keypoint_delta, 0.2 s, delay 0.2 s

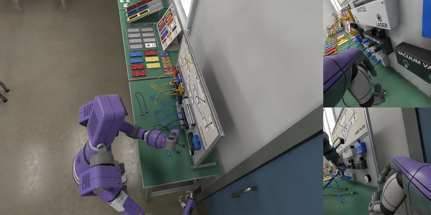R 268 1456 237, -26 50 82, 72 -47 51, 12, tips 18 28 106, 18 66 108, 6 43 74, -10 40 66. L 240 1430 609, 26 96 6, -11 9 -99, 10, tips 17 -29 106, 18 -65 108, 6 -43 74, -10 -40 66. Base. Camera 1576, 7 85 52, 100 -8 0

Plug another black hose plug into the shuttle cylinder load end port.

R500500500497503498503499502t500500500m500500499r500500499 L511558470484501478498503485t500501500i500499500m500500500r500500500
